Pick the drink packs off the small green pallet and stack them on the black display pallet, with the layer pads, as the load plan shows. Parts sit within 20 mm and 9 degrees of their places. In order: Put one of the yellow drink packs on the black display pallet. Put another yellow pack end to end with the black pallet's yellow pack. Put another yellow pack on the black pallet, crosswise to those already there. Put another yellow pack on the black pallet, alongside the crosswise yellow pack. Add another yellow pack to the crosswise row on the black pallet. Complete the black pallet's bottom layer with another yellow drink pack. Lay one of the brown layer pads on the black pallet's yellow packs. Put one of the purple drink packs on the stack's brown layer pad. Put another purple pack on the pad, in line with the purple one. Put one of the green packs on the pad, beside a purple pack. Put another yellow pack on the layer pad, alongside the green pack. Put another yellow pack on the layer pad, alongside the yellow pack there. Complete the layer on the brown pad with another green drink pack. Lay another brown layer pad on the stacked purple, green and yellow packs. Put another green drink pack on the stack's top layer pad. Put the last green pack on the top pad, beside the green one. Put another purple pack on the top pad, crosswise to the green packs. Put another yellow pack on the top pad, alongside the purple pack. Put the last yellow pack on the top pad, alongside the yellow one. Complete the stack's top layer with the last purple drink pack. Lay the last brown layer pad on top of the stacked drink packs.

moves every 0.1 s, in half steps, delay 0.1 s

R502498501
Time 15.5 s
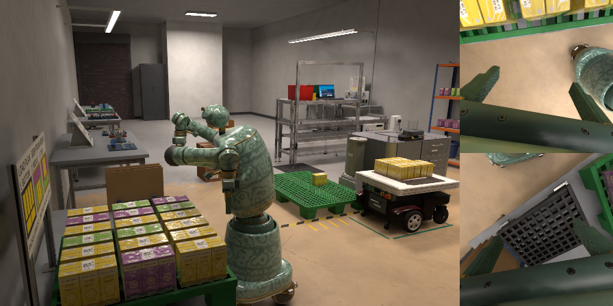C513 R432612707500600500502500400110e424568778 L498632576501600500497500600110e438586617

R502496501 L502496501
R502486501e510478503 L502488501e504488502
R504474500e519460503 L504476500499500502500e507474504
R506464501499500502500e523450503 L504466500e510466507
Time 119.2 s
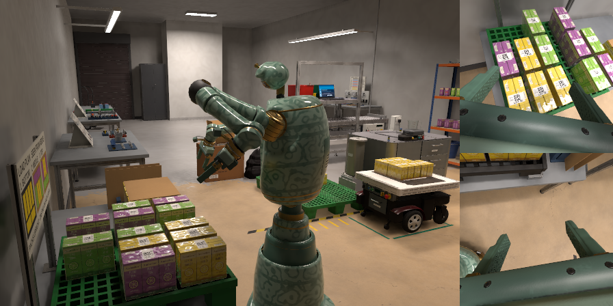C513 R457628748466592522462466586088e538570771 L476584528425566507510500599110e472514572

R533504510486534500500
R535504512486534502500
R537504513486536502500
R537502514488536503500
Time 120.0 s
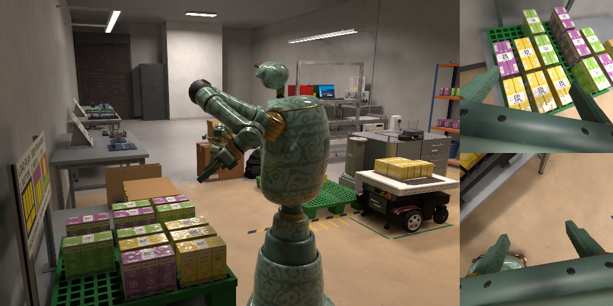C513 R472630753474595518514485598088e550573776 L476584528425566507510500599110e472514572

R548504520489534509500
R550504522489536509500
R548502522491532507500
R544502519493526507500
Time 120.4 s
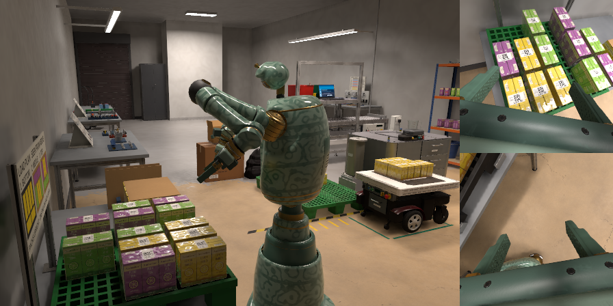C513 R482630757472595517540495592088e561573779 L476584528425566507510500599110e472514572

R533500514495520505500
R521500511498514502500
R509498505
R504498502
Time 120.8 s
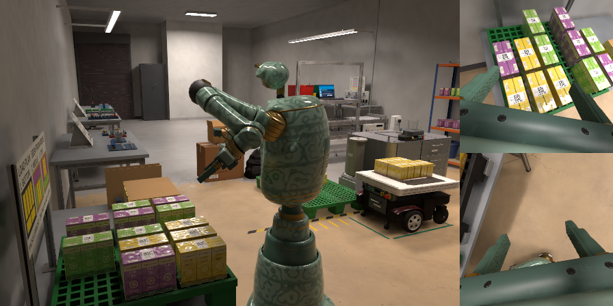C513 R489631760472594518554500584088e569572781 L476584528425566507510500599110e472514572

R502500500500500500500
hold
hold
R500498500
B502502505
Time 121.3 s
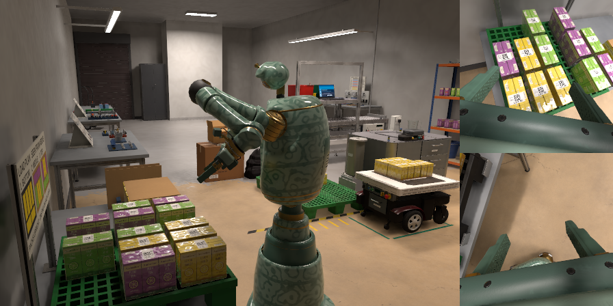C513 R489631760472594518555500584088e570572781 L476584528425566507510500599110e472514572

B505505514
B508508524
B511512534
B514516544
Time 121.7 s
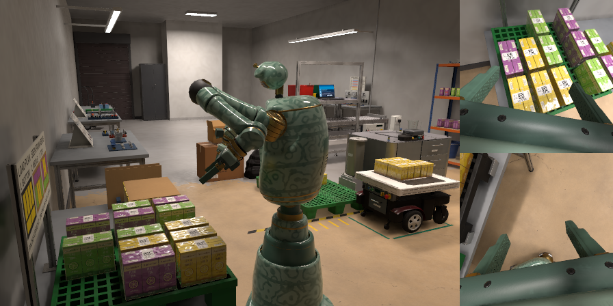C513 R483631756471594517551500586088e562572780 L478584524425566504506501600110e473514566

B516518553
B518521560
B521524566
B523526572
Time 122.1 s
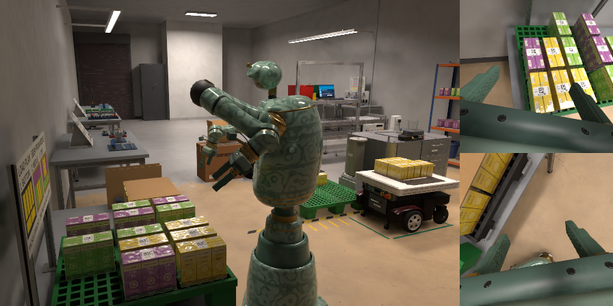C513 R458631735469594512538500593088e533572771 L489584505425566493491501600110e477514546

B524528578
B524529581
B525529581
B525529582
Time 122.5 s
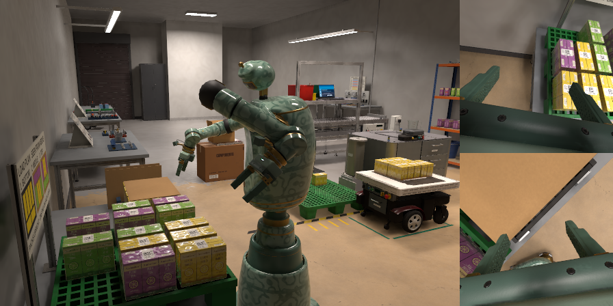C513 R427631698467594505516500599088e492572750 L509584481429566476469500595110e488514519

B525529580
B524528578
B523527573
B521525569
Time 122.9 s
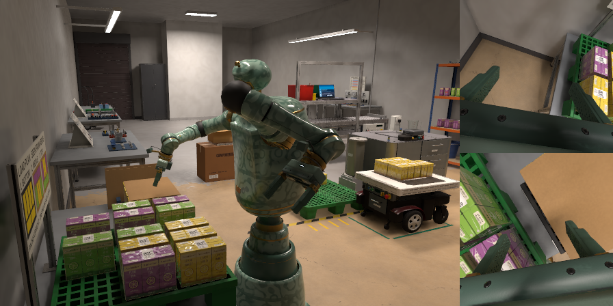C513 R405631653467594497492500600088e456572718 L536584461437566460447500585110e507514493

B519522563
B517519555
B515516546
B512513537
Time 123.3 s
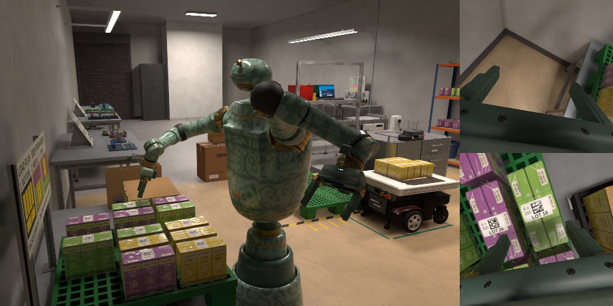C513 R396631614468594491473500596088e433572688 L561584450445566449432500573110e526514476

B509510528
B506506517
B503502507
hold
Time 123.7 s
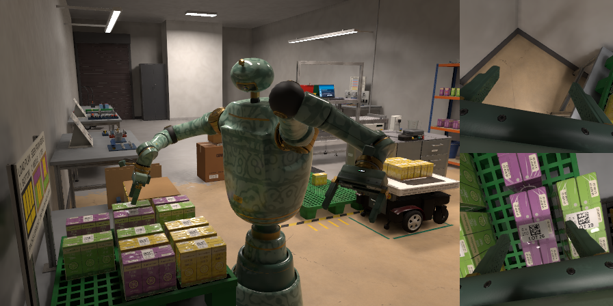C513 R394631595469594488465500594088e425572672 L573584447450566444426500567110e536514469

hold
hold
hold
R503516498
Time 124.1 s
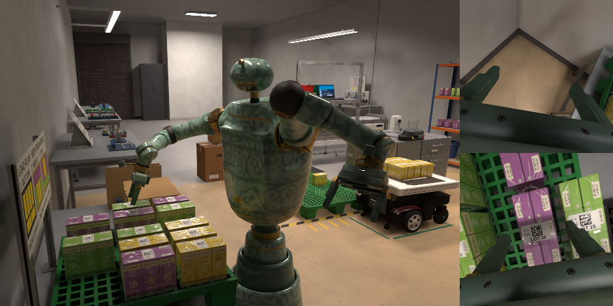C513 R394631595469594488465500594088e424572672 L573584447450566444426500567110e536514469

R505532497
R507544496
R507548496
R504548500
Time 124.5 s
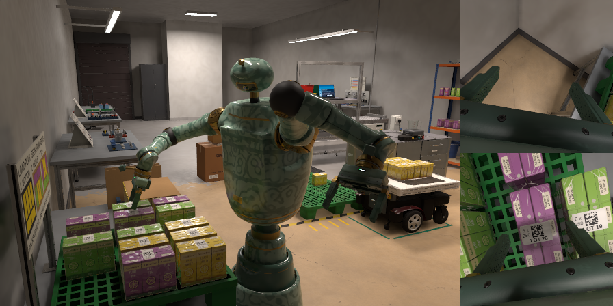C513 R394636594469594488465500594088e425574671 L573584447450566444426500567110e536514469

R501544502
R500534500
R500524500
R500512500
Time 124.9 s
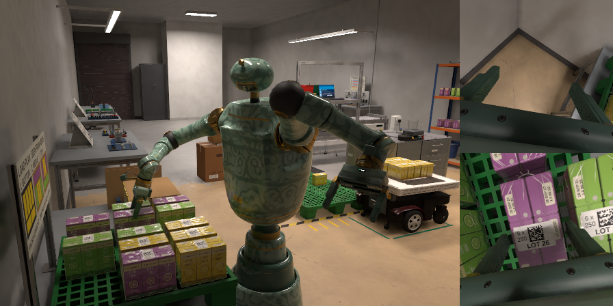C513 R395646594469594488465500594088e426579670 L573584447450566444426500567110e536514469

hold
hold
R502500499500500500475
hold
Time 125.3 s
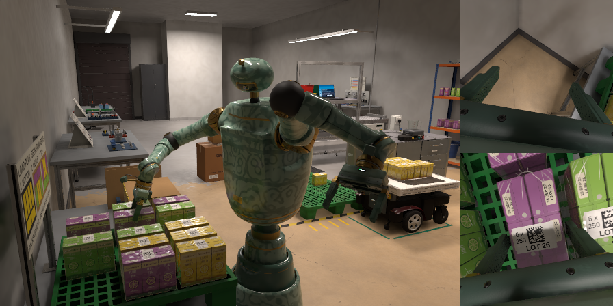C513 R395648594468594488465500594088e426579669 L573584447450566444426500567110e536514469

hold
R502500499498500501500
R502496499
R502474499
R502446499
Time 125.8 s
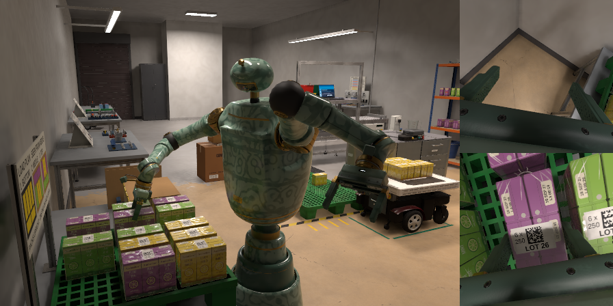C513 R395648594468594489465500594075e426579669 L573584447450566444426501567110e536514469

R497406499
R500372500497502504500
R499364498497508504500
R496370500497514504500
